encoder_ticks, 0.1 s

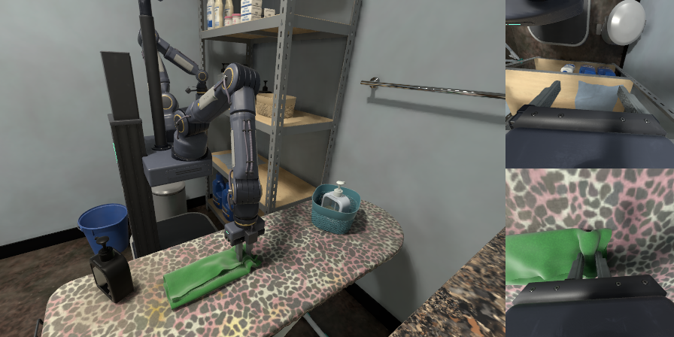R joints 75 41 -23 90 28 33 -23, 52 -651 661, 0 0 -100, 100 2 0, 22. L joints -20 -6 -21 131 -27 57 15, 281 262 897, 0 0 -100, 0 100 0, 110. Torso joints 428. Camera -237 -1126 1197, 50 77 -41, 85 -53 4
2905,2517,1785,3073,2366,2429,1790,22,1818,1981,1809,3543,1743,2696,2215,110,428

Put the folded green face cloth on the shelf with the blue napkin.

2911,2520,1789,3075,2370,2423,1784,17,1818,1981,1810,3542,1743,2697,2216,110,428
